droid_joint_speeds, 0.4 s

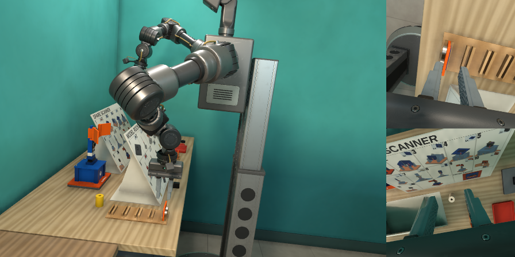R joints 121 38 -115 127 -70 3 -4, 477 -252 361, 21 1 -98, 1 -100 0, 42. L joints 69 57 -126 140 -58 -47 73, 214 338 89, 0 0 -100, 100 0 0, 25. Torso joints 849. Base. Camera 120 1257 546, 2 -97 -23, -99 -4 10

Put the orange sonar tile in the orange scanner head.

[0.00, 0.00, 0.00, 0.00, 0.00, 0.00, 0.00, 0.62, -0.14, 0.03, 0.03, -0.07, 0.13, -0.07, -0.18, 0.77, 0.000, 0.000, 0.000, 0.000]
